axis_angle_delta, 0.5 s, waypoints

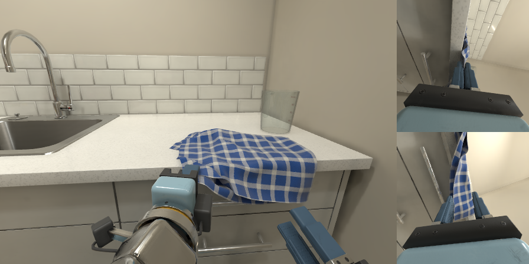R 166 315 851, -19 91 36, 7 -35 93, 44. L -9 378 920, 24 97 -3, 1 3 100, 6. Camera -22 94 1089, 9 95 -29, 100 -9 0

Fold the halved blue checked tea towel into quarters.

right position: 4.8 1.8 -4.7; rotation: 0.90 0.17 -0.40 11.5; gripper: 4.4
left position: 0.0 0.0 0.0; gripper: 0.3
